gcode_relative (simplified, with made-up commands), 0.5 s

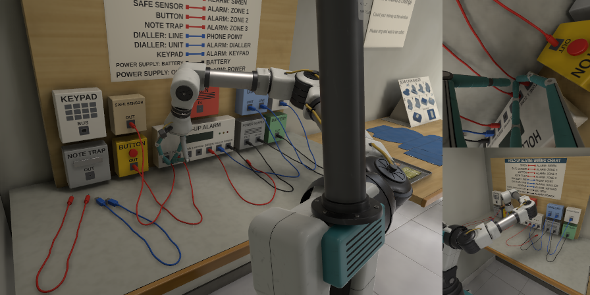R 703 -138 51, 34 -4 -94, 93 -13 35, 8, tips 0 -19 167, 6 2 198, -5 2 198. Base. Camera -79 362 495, 68 -63 -39, -66 -75 5

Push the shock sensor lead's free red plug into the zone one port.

G91 G1 X0.0 Y0.0 Z0.0 A0.0 B0.0 C0.0 S4.1
M100 (index) 8.7 7.2 2.7
M100 (middle) -9.0 7.2 2.7
